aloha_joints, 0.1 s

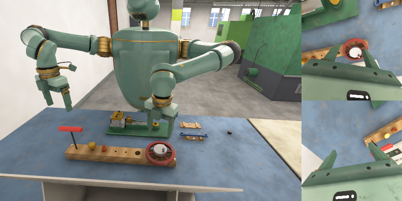R joints 120 56 -112 104 -110 102 -147, 471 -302 180, 0 0 -100, 34 94 0, 98. L joints 104 23 -105 88 126 -94 65, 510 99 114, 0 -1 -100, 44 90 -1, 70. Torso joints 344. Base. Camera 953 88 473, -88 -5 -46, -7 100 2
[1.821, 0.407, -1.833, 1.541, 2.199, -1.632, 1.133, 0.64, 2.088, 0.976, -1.957, 1.817, -1.921, 1.772, -2.557, 0.89, 0.344, 0.000, 0.000, 0.000]

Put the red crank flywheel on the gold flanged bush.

[1.834, 0.351, -1.868, 1.376, 2.244, -1.627, 1.296, 0.65, 2.089, 0.977, -1.957, 1.818, -1.921, 1.772, -2.557, 0.89, 0.344, 0.000, 0.000, 0.000]
